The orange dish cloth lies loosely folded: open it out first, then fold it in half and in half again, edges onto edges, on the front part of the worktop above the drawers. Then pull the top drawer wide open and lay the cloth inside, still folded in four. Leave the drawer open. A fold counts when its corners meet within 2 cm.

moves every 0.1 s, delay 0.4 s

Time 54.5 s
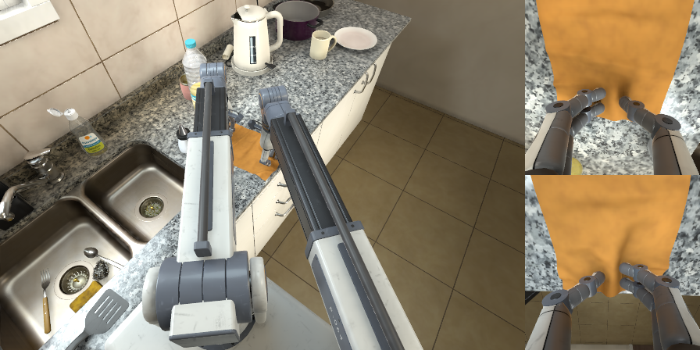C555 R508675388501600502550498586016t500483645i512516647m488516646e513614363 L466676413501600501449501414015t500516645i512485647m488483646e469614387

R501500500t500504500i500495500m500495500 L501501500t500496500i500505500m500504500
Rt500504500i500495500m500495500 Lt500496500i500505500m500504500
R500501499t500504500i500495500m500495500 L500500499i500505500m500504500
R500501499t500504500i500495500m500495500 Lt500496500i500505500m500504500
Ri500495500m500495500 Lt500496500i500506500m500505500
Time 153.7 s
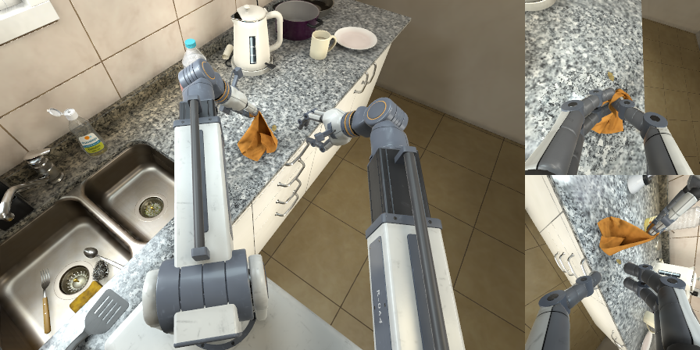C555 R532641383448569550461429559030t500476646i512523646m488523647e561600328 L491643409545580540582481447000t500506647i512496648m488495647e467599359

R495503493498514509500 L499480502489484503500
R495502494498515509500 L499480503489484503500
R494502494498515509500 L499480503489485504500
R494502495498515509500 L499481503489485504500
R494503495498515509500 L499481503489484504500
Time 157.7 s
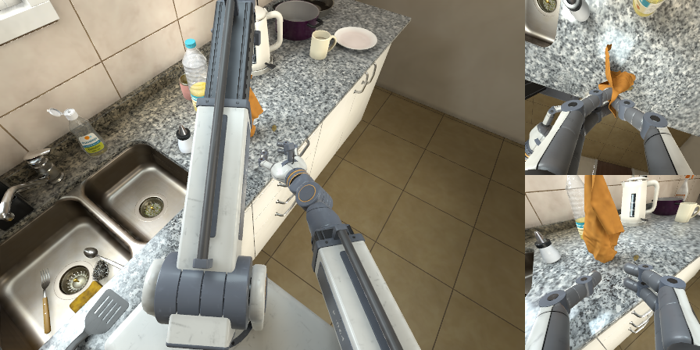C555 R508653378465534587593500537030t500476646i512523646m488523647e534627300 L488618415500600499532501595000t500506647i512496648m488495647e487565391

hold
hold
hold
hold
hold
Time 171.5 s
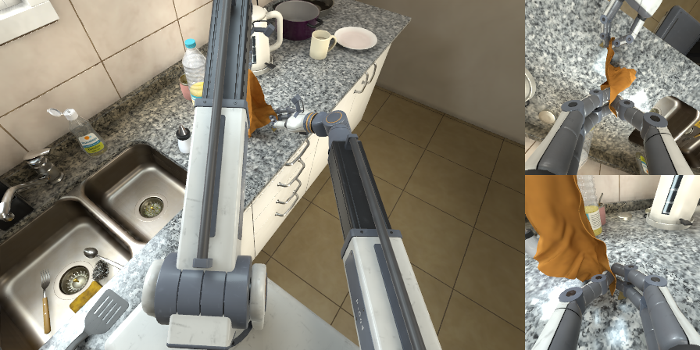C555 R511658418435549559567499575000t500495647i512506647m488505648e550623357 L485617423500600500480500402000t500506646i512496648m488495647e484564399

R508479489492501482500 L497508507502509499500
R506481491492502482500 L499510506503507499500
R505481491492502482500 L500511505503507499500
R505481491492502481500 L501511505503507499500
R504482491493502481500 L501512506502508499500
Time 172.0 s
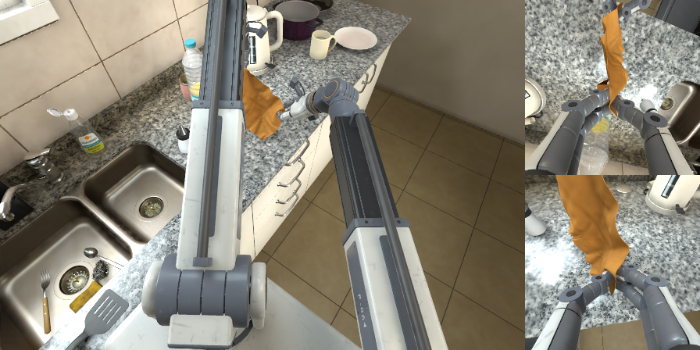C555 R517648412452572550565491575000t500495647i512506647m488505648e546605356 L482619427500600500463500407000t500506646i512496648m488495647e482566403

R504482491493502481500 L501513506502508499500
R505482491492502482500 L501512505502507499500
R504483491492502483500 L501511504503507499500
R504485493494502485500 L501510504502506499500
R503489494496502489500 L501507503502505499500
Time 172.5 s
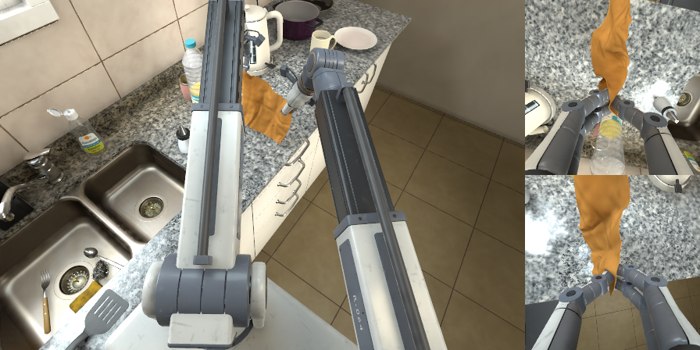C555 R521639408483590540563479575000t500495647i512506647m488505648e532587358 L482626432503600504450505414000t500506646i512496648m488495647e481573404

R502493496497501493500 L501503501
R501496497
hold
hold
hold
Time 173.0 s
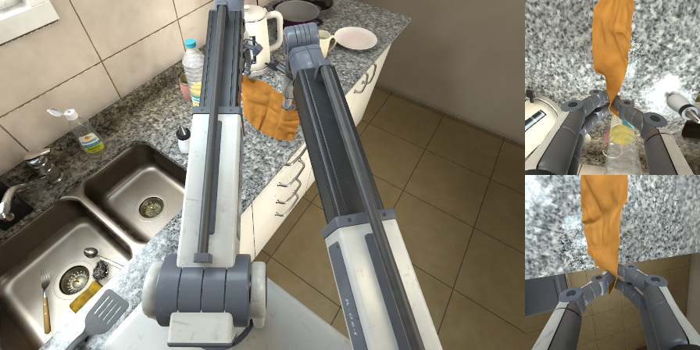C555 R523632404507595531560471575000t500495647i512506647m488505648e523580361 L482632434505600507441509420000t500506646i512496648m488495647e480577405

hold
hold
hold
hold
hold
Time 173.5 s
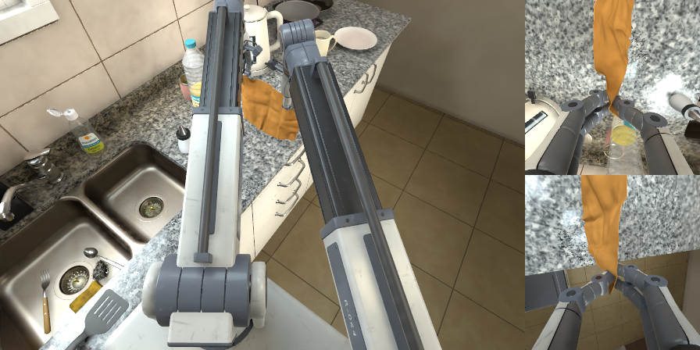C555 R523632404509595530559471575000t500495647i512506647m488505648e522579361 L483632434505600507441509420000t500506646i512496648m488495647e480577405

hold
hold
hold
hold
hold
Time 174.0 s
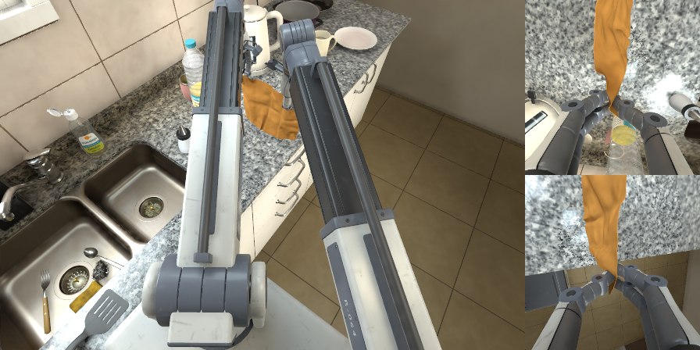C555 R523632404509595530559471575000t500495647i512506647m488505648e522579361 L483632434505600507441509420000t500506646i512496648m488495647e480577405

hold
hold
hold
hold
hold
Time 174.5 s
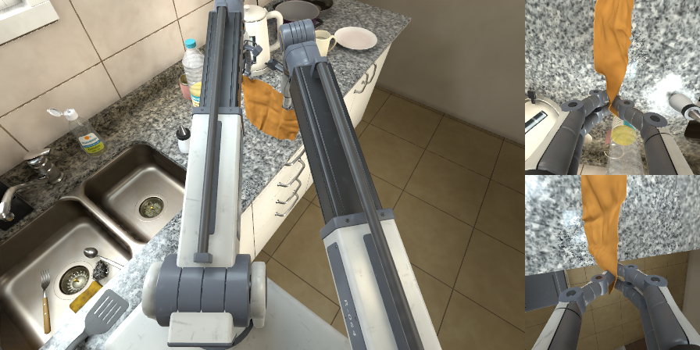C555 R523632404509595530559471575000t500495647i512506647m488505648e522579361 L483632434505600507441509420000t500506646i512496648m488495647e480577405

hold
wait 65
R502501502501500498500 L501502503502500498500
R504506504503500497500 L501506506505500496500
R502513504503501495500 L499513506508500494500
R499519500501501494500 L496519501511500492500
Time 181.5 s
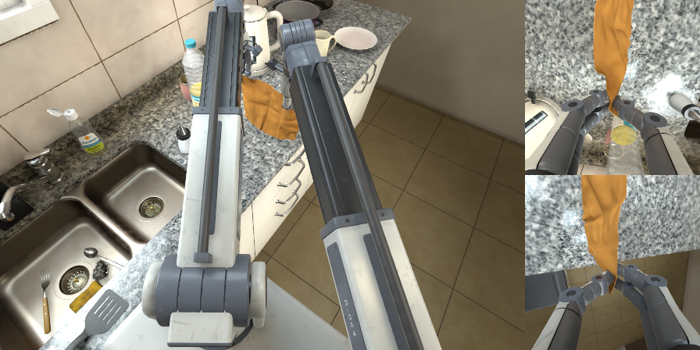C555 R523632404509595530559471575000t500495647i512506647m488505648e522579361 L483632434505600507441509420000t500506646i512496648m488495647e480577405

R492523491498501493500 L491523491511500492500
R487523482496500493500 L486523480510500493500
R482523474498500495500 L482522474509500494500
R481522472502500496500 L480521471508500494500
R480522471504500496500 L480522471507500495500
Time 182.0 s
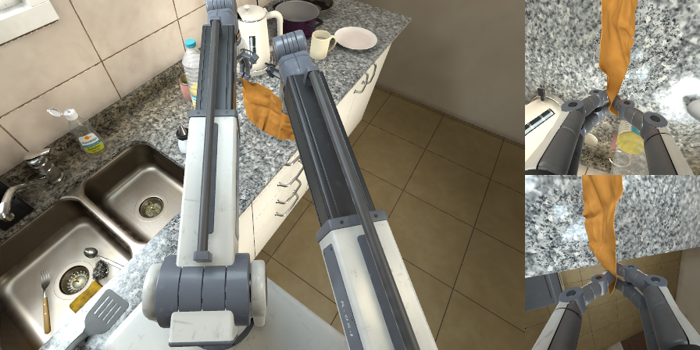C555 R524638406516594531557465574000t500495647i512506647m488505648e520585362 L482639437514597519443524422000t500506646i512496648m488495647e476583401

R480522472504500497500 L480522472506500495500
R482523473503500498500 L481524473
R483525474 L482525474
R483526474 L483525475
R483526476 L483525476
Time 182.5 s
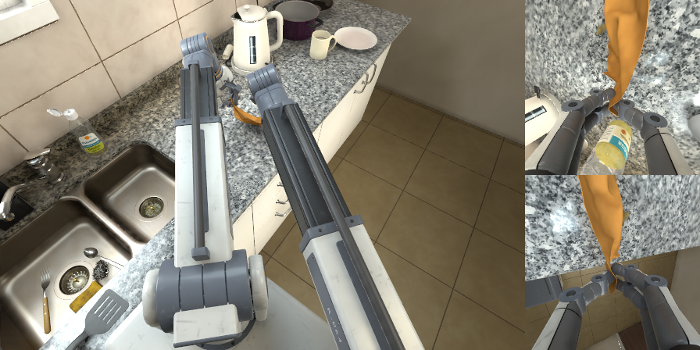C555 R514652392524591533554459573000t500495647i512506647m488505648e507598348 L472652423524591533446541426000t500506646i512496648m488495647e462598378

R485523478 L485522479
R487519481 L487519482
R489516483 L490516483
R490514485 L490515484
R491513486 L491513486
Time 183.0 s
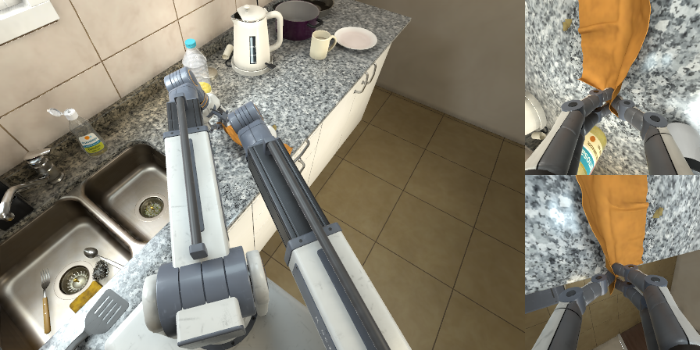C555 R505665381525591534554458573000t500495647i512506647m488505648e500610336 L463665412525591534447543427000t500506646i512496648m488495647e455609366

R493511488 L492511489
R496506492 L496506493
hold
hold
hold
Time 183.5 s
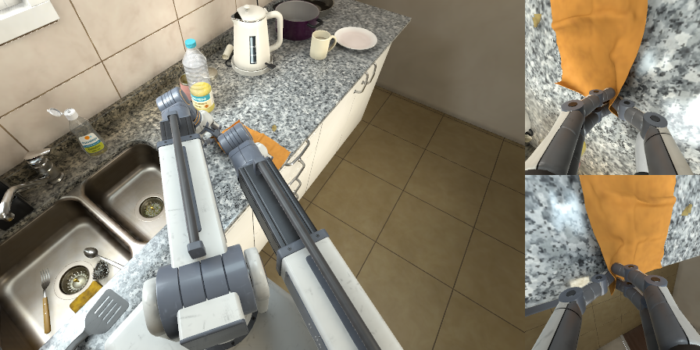C555 R501672374525591534554458573000t500495647i512506647m488505648e496615331 L458672405525591534447542427000t500506646i512496648m488495647e452615361

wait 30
Rt500506497i500497498m500495497 Lt500495498i500505498m500503498
Rt500498498i500502499m500502498 Lt500502499i500498499m500497499
Rt500490499i500508500m500509499 Lt500509499i500490499m500490499
Rt500487499i500510500m500511499 Lt500512500i500488499m500489500
Lt500510500i500489499m500491500
Rt500495500 Li500494500
hold
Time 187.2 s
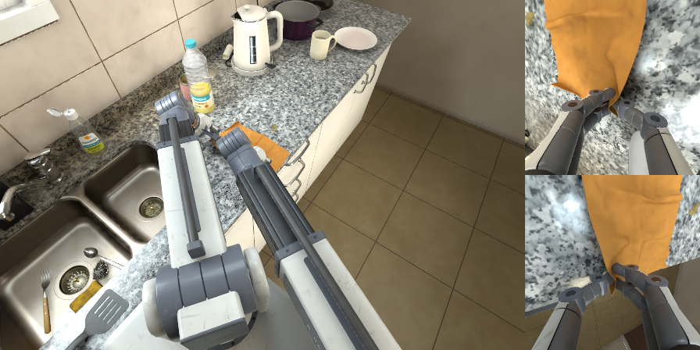C555 R500673373525591534554458573000t500494646i512507646m488507647e496617329 L458674404525591534446542427000t500507646i512495647m488494647e451616359

hold
hold
hold
R497497494 L497496494
R494493490t500496500i500504500m500504500 L493493489t500504500i500496500m500496500
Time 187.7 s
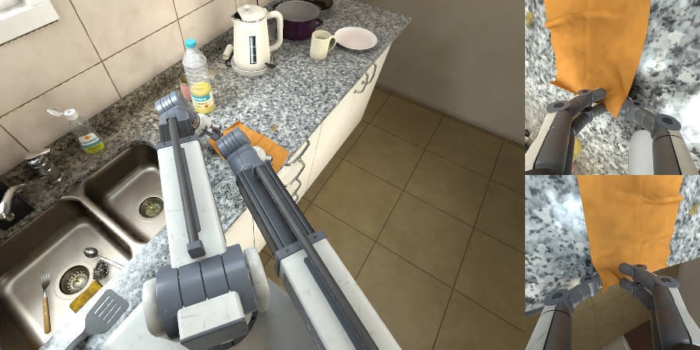C555 R500673373525591534554458573017t500482645i512517647m488517647e496617329 L458674404525591534446542427018t500518646i512483647m488483646e451616359

R492488488498500502500t500495500i500505500m500505500 L492487488498500502500i500495500m500495500
R495483492495500504500 L495483491496500504500t500504500
R501479500491501507500 L502480499491500507500
R507478509488501509500 L508479508488500509500
R513485520487500510500 L516484518487500510500
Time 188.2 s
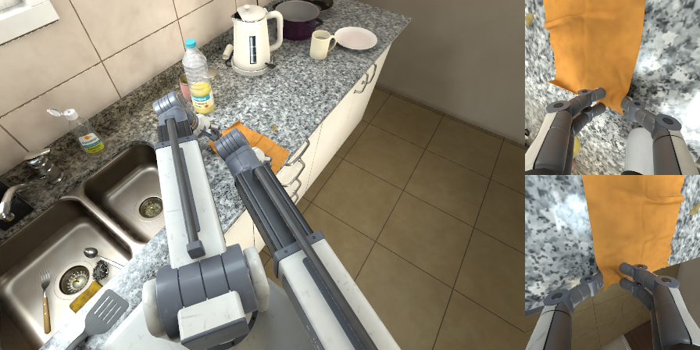C555 R498672370525591534554458573021t500480645i512519647m488519647e494615327 L456672402525591534446542427022t500520646i512481647m488481646e450614357

R517494527487499510500 L522492523487500509500
R519500530488500509500 L525499525488500509500
R518503530489500508500 L524502525489500508500
R515503524491500507500 L520502520491500507500
R512502518494500505500 L515501514494500505500
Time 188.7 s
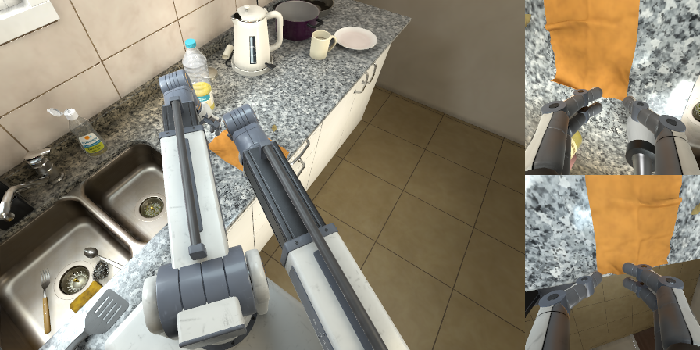C555 R500664374513598517558479578027t500477645i512522647m488522647e503605343 L459664405513598518442522421028t500523646i512478647m488478647e459605372

R507500508 L509500506
R503499502499500501500
R500499498 L500499499500500500500
hold
L500498499
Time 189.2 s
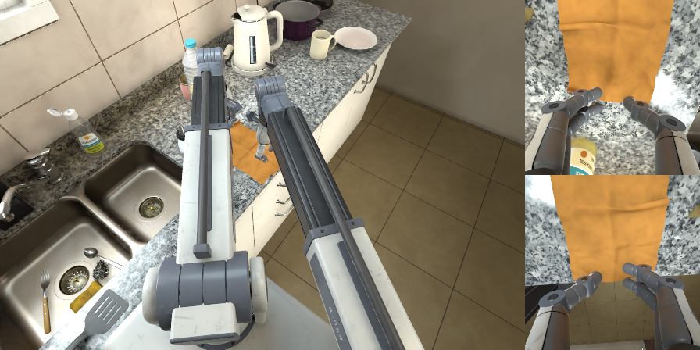C554 R503671396501600501559498580027t500477645i512522647m488522647e509611371 L464671424501600502441502419028t500523646i512478647m488478647e467610398

hold
hold
hold
L500498498
hold
hold
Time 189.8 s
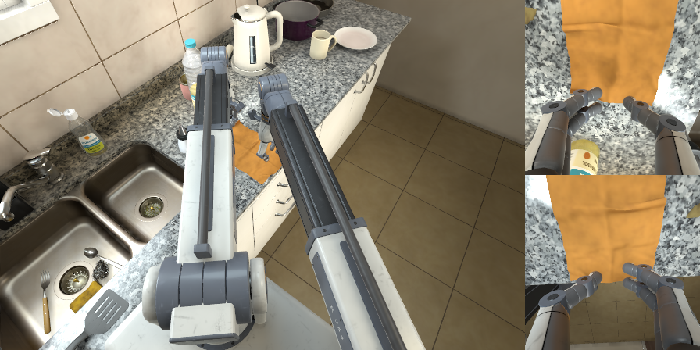C555 R507666386500600501560499580027t500477645i512522647m488522647e513606361 L468666415501600501441502419028t500523646i512478647m488478647e471605388

hold
R505500504503500500500 L505500501498500501500
R510502509505500499500 L509502503496500503500
R517505517509500499500 L516505506494500505500
R521507522512500499500 L521507508492500506500
R523508524514500499500 L524509509491500507500
R523508523513500499500 L522508509491500507500
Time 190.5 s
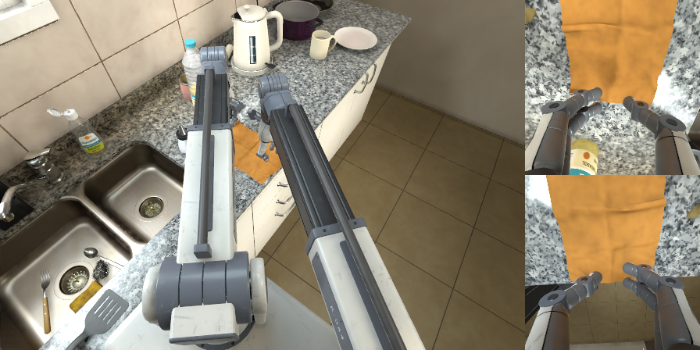C555 R508666388501600503560497580027t500477645i512522647m488522647e514606361 L469666415500600500441500419028t500523646i512478647m488478647e473606391

R519507517510500499500 L514507508493500505500
R515505510 L505506508496500503500
R511504503503500500500 L498505508
R509504500 L495504508
R507503499 L494503507
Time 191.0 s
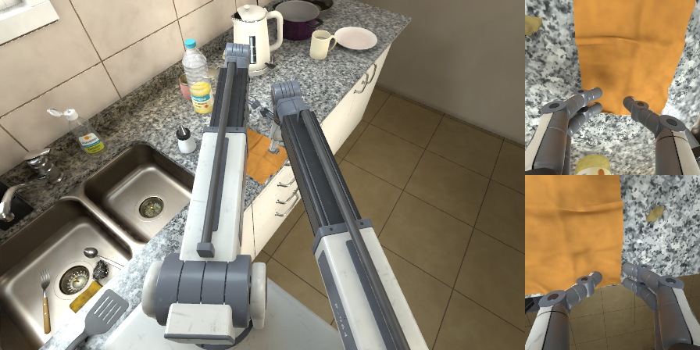C555 R517670398502598520559482579027t500477645i512522647m488522647e520610361 L478670419490599487442484420028t500523646i512478647m488478647e484609401

R505502499 L494502505
R504502499 L495502505
R504502498 L495501504
L497500503
L499499500
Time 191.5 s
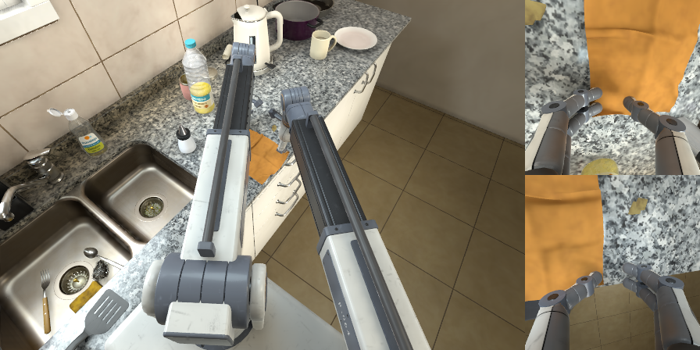C555 R523673402502597526559478577027t500477645i512522647m488522647e526614361 L477673424488598483442479421028t500523646i512478647m488478647e484613408

hold
Rt500499501
hold
Rt500498501 L500499499
R501500499 L500501499
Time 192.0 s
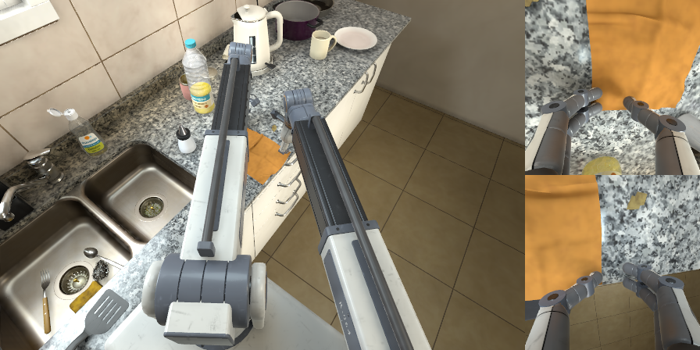C555 R524674401502597526559478578027t500478645i512522647m488522647e526614361 L476675426488598483442479421028t500523646i512478647m488478647e483614410

L500501499
L500501499
L498501500
Rt500497501 L497500500
R501500499 L495499501m500499501
L494499501i500498501m500498501
R502500498 L495500501
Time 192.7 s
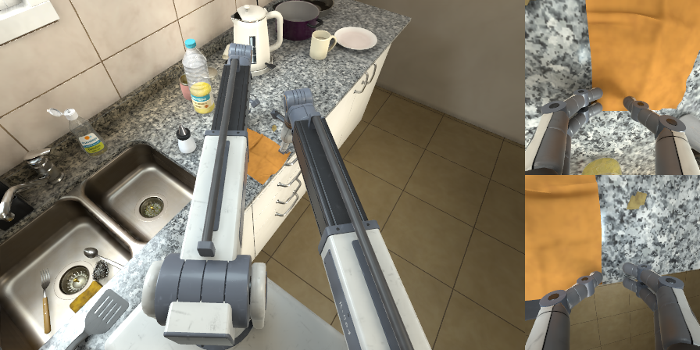C555 R524674402502597526559478577027t500478645i512522647m488522647e526614361 L475675426488598484442480421027t500523646i512479646m488479646e483614410

hold
Li500498501
R500501499
Rt500497500 L500500500i500497501m500497501
R500499499 L500499500
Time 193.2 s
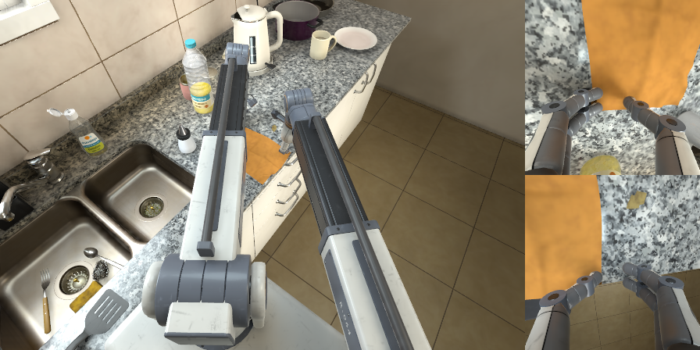C555 R525674401502597526559478577027t500477646i512522647m488522647e527614361 L473675427488598484442480421027t500523646i512479646m488479646e481614411

R500493499 L500493500
R499486498t500497501 L499485498
R493481493497500500500t500500501 L498480494502500499500i500499500m500499500
R486481487494500500500t500502500 L495481488504500497500i500501500m500501500
R478487480491500500500 L493486483507500495500i500501499m500501499
R473494476490500500500 L491492479508500494500
R471497474489500501500 L491495478508500494500
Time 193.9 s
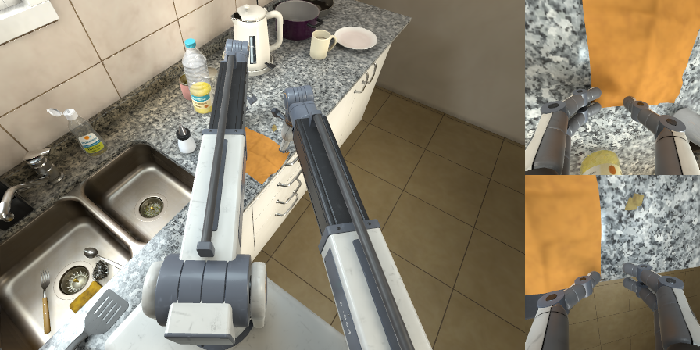C554 R520675410502597524559479578030t500475646i512522647m488522647e522616370 L469676436488598484442480421030t500523646i512476647m488476647e477615419

R473498476489500501500 L491496479508500494500
R478498480491500501500 L493496484506500495500
R485498486493500500500 L495497488504500497500
R493498492 L498498494502500499500
R498499497
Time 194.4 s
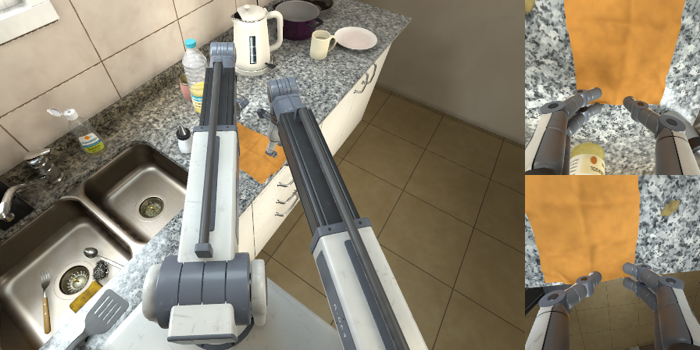C555 R511667389502600507559493580028t500476646i512522647m488522647e516607360 L469667417498600497441496419029t500523646i512478646m488478646e473606393

R500499499500500501500
hold
hold
hold
hold
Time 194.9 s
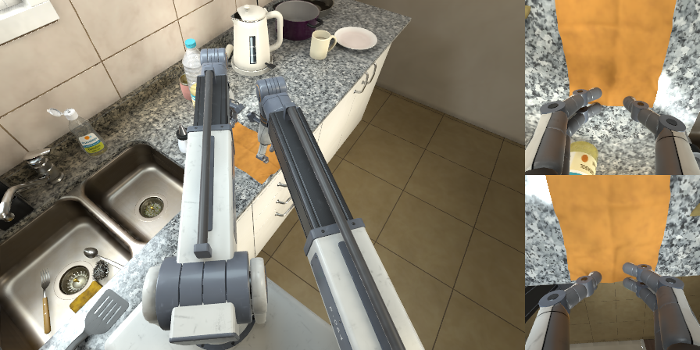C555 R507667386502600501559498580028t500476646i512522647m488522647e512607360 L468667415500600501441501419029t500523646i512478646m488478646e470606388

hold
L501499499
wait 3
R501505498 L500506499500501500500
R501512498 L500513500
R501516497500501500500 L499517500
R501515497 L499516500
R501512498 L500512499
R500508499 L501508499501501500500
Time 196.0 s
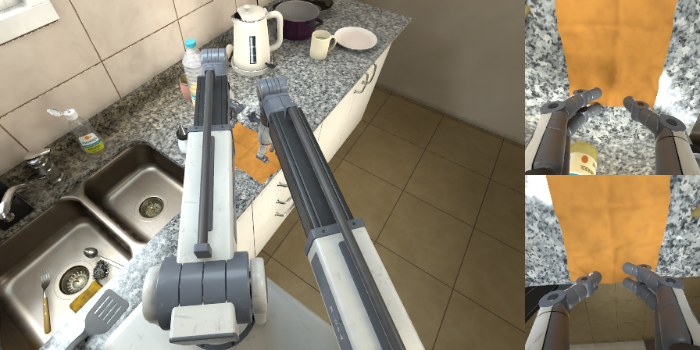C555 R507668386501600501559498580028t500476646i512522647m488522647e512607360 L468668415500600501440501420029t500523646i512478646m488478646e470607389

R500504499 L501504499
R500501498
L500500499
hold
hold
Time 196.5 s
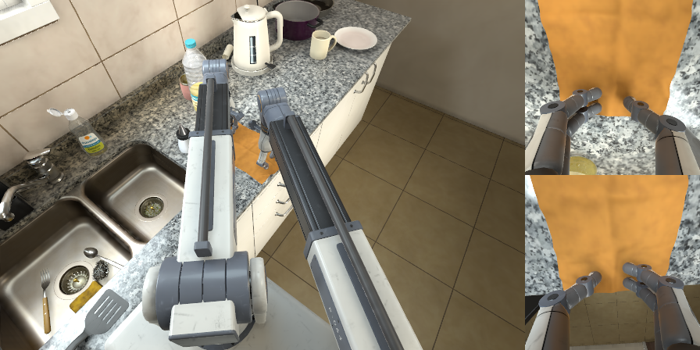C555 R507675385501600501560498580028t500477646i512522647m488522647e512614360 L468676415500600501440501420029t500523646i512478646m488478646e470614389

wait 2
R501501499t500505500i500495500m500495500 Lt500495500i500504500m500504500
hold
Ri500495500m500495500 L501501499t500495500i500504500m500504500
Rt500504500i500495500m500495500 Lt500496500i500504500m500504500
Rt500504500i500495500m500495500 L501500499t500496500i500504500m500504500
Rt500504500i500495500m500495500 Lt500496500i500504500m500504500
Rt500504500i500495500m500495500 Lt500496500i500504500m500504500
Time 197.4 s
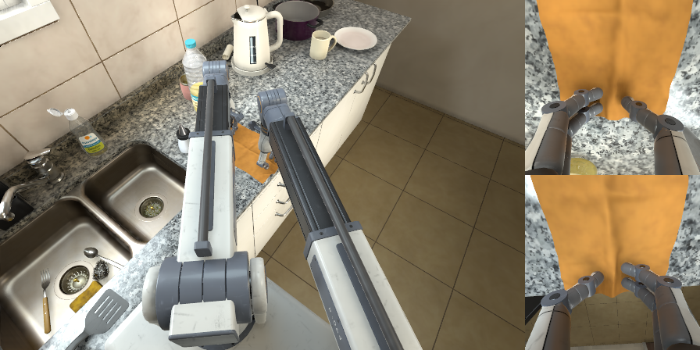C555 R507675385501600501560498580021t500481645i512519647m488519647e513614360 L468676415500600501439501420022t500520645i512480646m488480646e470614389

Rt500504500i500495500m500495500 Lt500496500i500504500m500504500
Rt500504501i500495500m500495500 Li500504500m500504500
R500501499t500504501i500495500m500495500 Lt500497501i500504501m500504501
Rt500504500i500495500m500495500 L500501499t500497501i500504501m500504501
Rt500505500i500495500m500495500 Lt500496500i500505500m500505500
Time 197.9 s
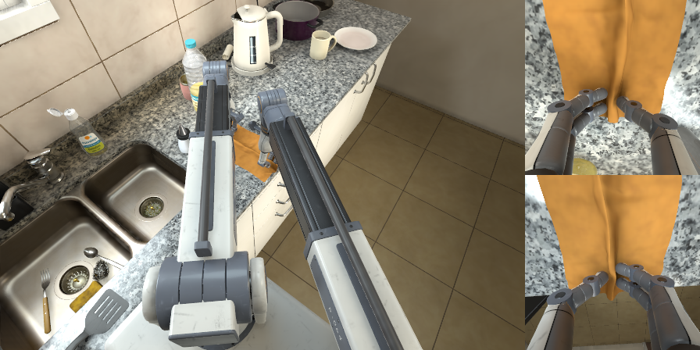C555 R507675385501600501560498580008t500487645i512512647m488512647e513614360 L468676415500600501439501420010t500513645i512486646m488486646e470614389

Rt500505500i500494500m500495500 L500501499t500495500i500505500m500506500
Rt500501499i500498499m500498499 Lt500496500i500505500m500505500
Rt500505498i500495498m500495498 L500500500t500496500i500505500m500505500
R501502499t500506498 Lt500500499i500506499m500506499
R501501499 Lt500496498i500504498m500504498
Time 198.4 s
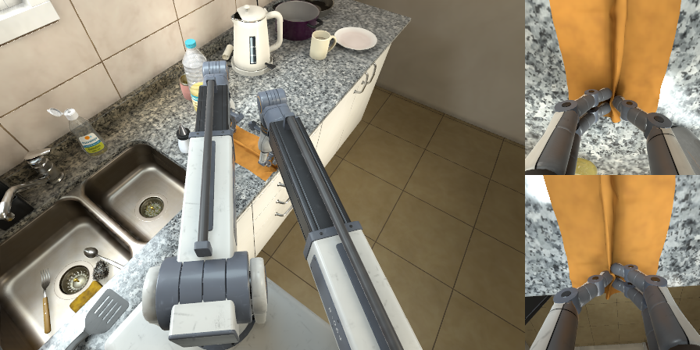C555 R507675385501600501560498580000t500492646i512505647m488505647e512614360 L468676415501600501439501420000t500507645i512493647m488493647e470614389

Rm500495498 L500501499t500494498i500505498m500505498
Lt500493498
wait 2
R501494499 L500493499
R501485499 L501485499499499500500
R501475499 L501475499
R501470499499500501500 L501470498
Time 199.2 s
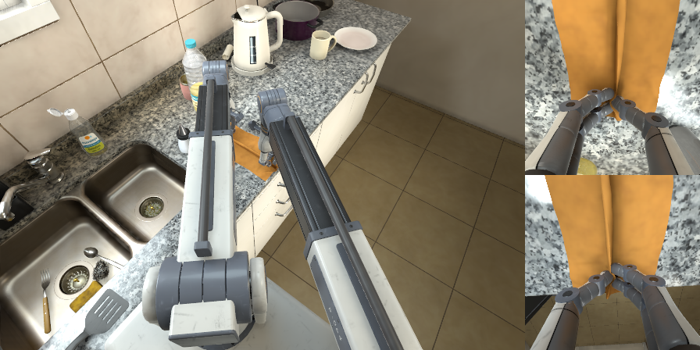C555 R507675385501600501560498580000t500492646i512505647m488505647e512614360 L468676415501600501439501420000t500507646i512494648m488495648e470613389

R501472499 L501471498
R501477500 L501477498499500501500
R500487499 L500486499
R500494499 L500493499
hold
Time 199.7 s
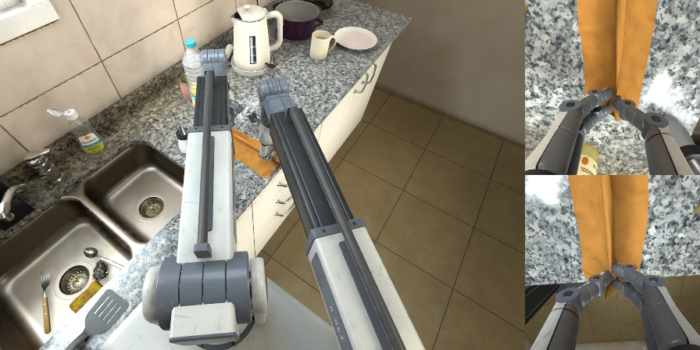C555 R507665385500600500560500580000t500492646i512505648m488505647e513605360 L468665415501600500440501420000t500507646i512494648m488494648e470605389

hold
hold
hold
hold
hold
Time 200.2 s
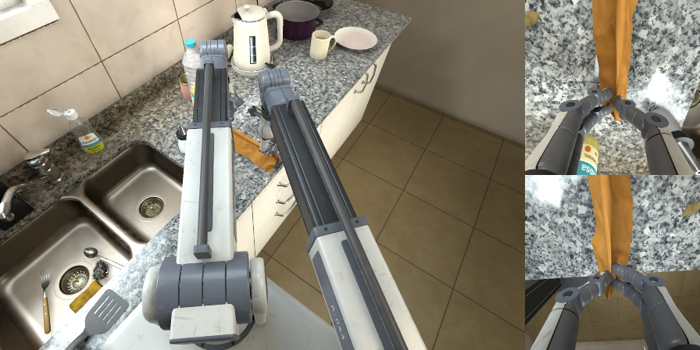C555 R507662385500600500560500580000t500492646i512505648m488505647e513602360 L468662415500600499440499420000t500507646i512494648m488494648e471602389

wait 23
R503492501500496500500 L499492496500496500500
R506485505501491500500 L498485492500491500500
R511479507501486500500 L499479487500487500500
R517478507501484500500 L504478482500484500500
R527482504500482500500 L514482476500482500500
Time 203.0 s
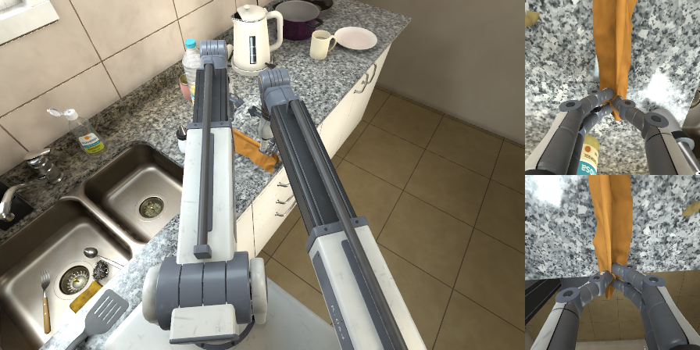C555 R507662385500600500560500580000t500492646i512505648m488505647e513602361 L468662415500600499440499420000t500507646i512494648m488494648e471601389

R536488501500481500500 L524488470500481500500
R540493499500481500500 L530492468500481500500
R541494499500481500500 L532494467500481500500
R538496499500481500500 L532496468499481500500
R535497499500481500500 L531496468498481500500
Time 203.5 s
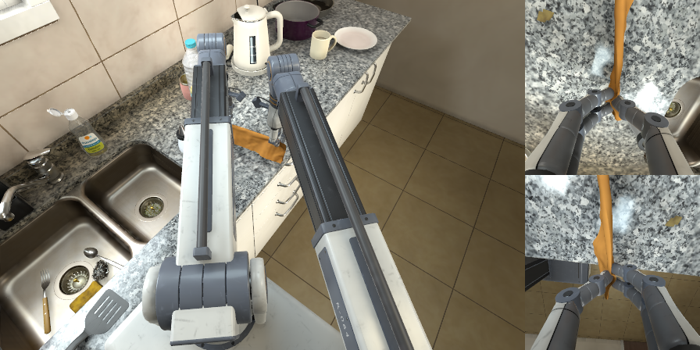C554 R512658398500600501537499593000t500492646i512505647m488505647e518599373 L467658416500600499463500407000t500507646i512494648m488494648e470600389

R531497500500481499500 L531497468498481500500
R530497500500481499500 L532498468497481499500
R529498500500481500500 L532499468497481499500
R529499500500482500500 L532499469497481499500
R528500501500482500500 L532500470497481500500
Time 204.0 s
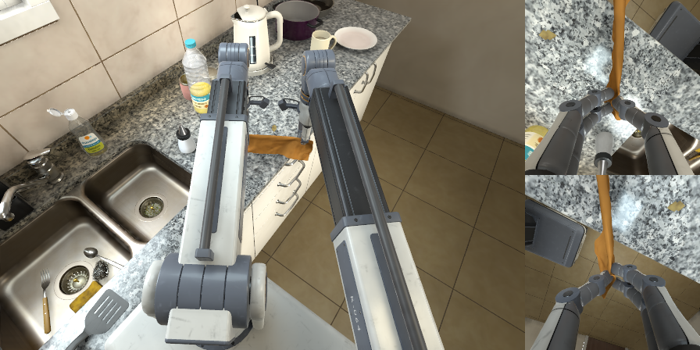C555 R535651389500600500505500600000t500492646i512505647m488505647e538593363 L486651391500600498495498400000t500507646i512494648m488494648e487594365

R526501503500481499500 L531501471496482499500
R521502504501481500500 L528502474495482498500
R514504505502482500500 L524503478494482497500
R510505505502483500500 L522505481493482496500
R508507506501483500500 L521507483493483496500
